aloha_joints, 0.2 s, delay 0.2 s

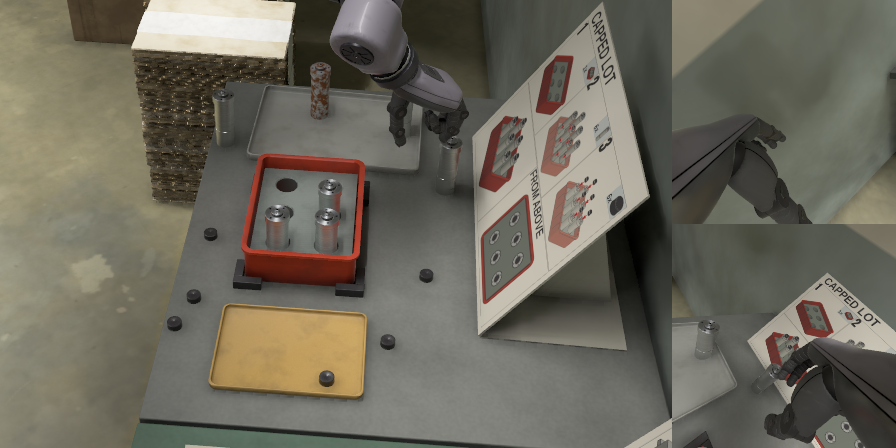R joints 17 14 70 40 -60 -47, 544 -322 951, 0 1 -100, 82 57 0, 47, tips 15 16 124, 23 77 126, 5 77 126, -11 40 66, -27 38 59. L joints 21 19 73 22 -58 -7, 592 425 1036, 0 0 -100, -100 0 0, 96, tips 15 12 123, 26 -105 124, 5 -106 125, -16 -106 122, -40 -102 103. Torso joints 705. Base. Camera 647 -1364 1751, -15 71 -69, 97 24 4
[0.371, 0.339, 1.273, 0.384, -1.017, -0.114, 1.00, 0.015, 0.012, 0.123, 0.026, -0.105, 0.124, 0.005, -0.106, 0.125, -0.016, -0.106, 0.122, -0.040, -0.102, 0.103, 0.302, 0.245, 1.213, 0.700, -1.052, -0.828, 0.49, 0.015, 0.016, 0.124, 0.023, 0.077, 0.126, 0.005, 0.077, 0.126, -0.011, 0.040, 0.066, -0.027, 0.038, 0.059, 0.705, 0.000, 0.000, 0.000]

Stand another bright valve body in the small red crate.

[0.372, 0.340, 1.273, 0.386, -1.017, -0.115, 1.00, 0.015, 0.012, 0.123, 0.026, -0.105, 0.124, 0.005, -0.106, 0.125, -0.016, -0.106, 0.122, -0.040, -0.102, 0.103, 0.410, 0.124, 1.051, 0.544, -0.952, -0.756, 0.49, 0.016, 0.016, 0.124, 0.023, 0.078, 0.126, 0.005, 0.078, 0.126, -0.012, 0.040, 0.066, -0.027, 0.038, 0.059, 0.705, 0.000, 0.000, 0.000]
